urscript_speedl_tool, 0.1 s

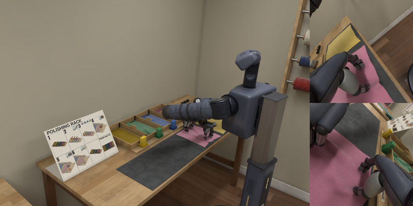R 304 991 1915, -1 100 0, -67 -1 -74, 46, tips 15 16 124, 23 77 125, 6 77 125, -10 40 66, -21 39 59. L 427 991 1792, 1 100 1, -67 1 -74, 46, tips 15 -16 124, 24 -77 125, 7 -77 125, -10 -40 66, -21 -39 60. Base. Camera 1009, 1 38 93, 100 -4 0

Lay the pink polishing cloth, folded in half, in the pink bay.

speedl(in_tool([-0.001, -0.001, 0.011, 0.00, 0.00, 0.00]), a=5) # right
rq_move(133) # right
set_thumb([0.000, 0.000, 0.000]) # right
set_index([0.000, 0.000, 0.000]) # right
set_middle([0.000, 0.000, 0.000]) # right
set_ring([0.000, 0.000, 0.000]) # right
set_little([0.000, 0.000, 0.000]) # right
speedl(in_tool([-0.001, 0.000, 0.011, 0.00, 0.00, 0.00]), a=5) # left
rq_move(133) # left
set_thumb([0.000, 0.000, 0.000]) # left
set_index([0.000, 0.000, 0.000]) # left
set_middle([0.000, 0.000, 0.000]) # left
set_ring([0.000, 0.000, 0.000]) # left
set_little([0.000, 0.000, 0.000]) # left
set_base([0.000, 0.000, 0.00])
